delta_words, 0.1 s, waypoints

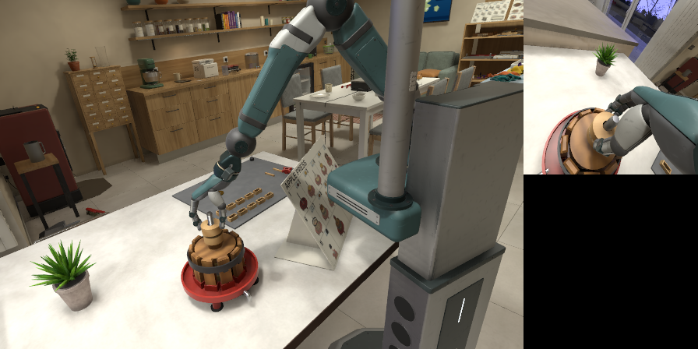R -179 454 694, 4 97 -25, -96 11 27, 46, tips 15 14 124, 24 74 125, 6 76 125. Base. Camera 656, -4 42 91, 100 9 0

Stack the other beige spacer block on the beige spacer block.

R down 5 tipnear 1 close 15t501517497i499491498m500492498 B500500501
